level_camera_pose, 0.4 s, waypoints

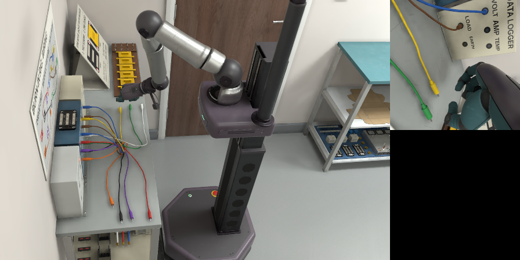R -200 1230 1481, -29 82 50, -92 -10 -38, 11, tips 17 28 107, 17 65 108, 6 44 74, -10 40 66, -22 39 60. Base. Camera 1295, 7 68 73, 99 -11 0
R450808620471582550408490462011t500500500i500500500m500500500r500500500l500500500 B500500500

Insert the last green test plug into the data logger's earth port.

R455817625493579561401500488011t501500500m500499500
